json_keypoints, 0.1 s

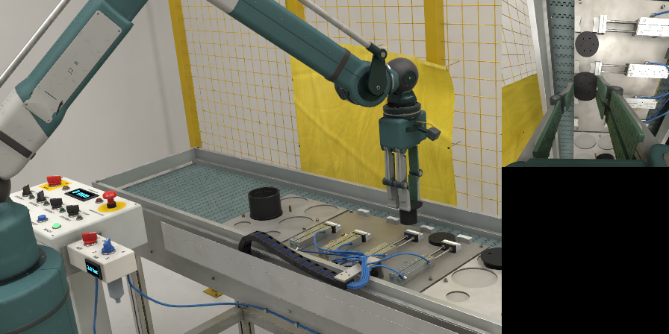R 430 -881 98, 0 0 -100, -73 69 0, 51. Camera -1254 -676 753, 95 10 -31, 6 -99 -12
{"arm": {"points": [430.0, -880.8, 218.0, 456.1, -905.0, 98.0, 404.3, -856.2, 98.0]}}

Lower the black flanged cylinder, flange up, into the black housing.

{"arm": {"points": [442.4, -858.6, 254.3, 464.9, -879.8, 134.4, 420.2, -837.6, 134.3]}}
